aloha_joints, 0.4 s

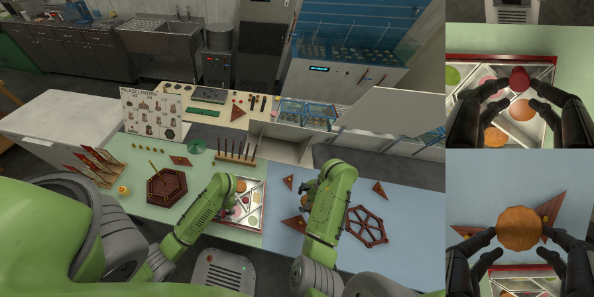R joints 13 -29 66 73 124 143 -70, 422 -277 970, 0 0 -100, -100 0 0, 66, tips 19 -42 147, 18 40 147, -18 35 146, -18 -35 146. L joints -28 -32 42 99 127 139 65, 324 70 915, 0 0 -100, -1 100 0, 29, tips 18 22 147, 18 -23 147, -18 -23 147, -18 22 147. Torso joints 821. Base. Camera 105 17 1660, 59 15 -79, 24 -97 0
[-0.484, -0.559, 0.725, 1.724, 2.208, 2.430, 1.132, 0.23, 0.018, 0.022, 0.147, 0.018, -0.023, 0.147, -0.018, -0.023, 0.147, -0.018, 0.022, 0.147, 0.228, -0.501, 1.161, 1.269, 2.160, 2.496, -1.214, 0.52, 0.019, -0.042, 0.147, 0.018, 0.040, 0.147, -0.018, 0.035, 0.146, -0.018, -0.035, 0.146, 0.821, 0.000, 0.000, 0.000]

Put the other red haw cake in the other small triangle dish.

[-0.481, -0.548, 0.694, 1.727, 2.238, 2.391, 1.158, 0.20, 0.018, 0.020, 0.147, 0.018, -0.021, 0.147, -0.018, -0.023, 0.147, -0.018, 0.023, 0.147, 0.228, -0.502, 1.161, 1.269, 2.159, 2.497, -1.215, 0.41, 0.019, -0.038, 0.146, 0.018, 0.036, 0.146, -0.018, 0.035, 0.146, -0.018, -0.035, 0.146, 0.821, 0.000, 0.000, 0.000]
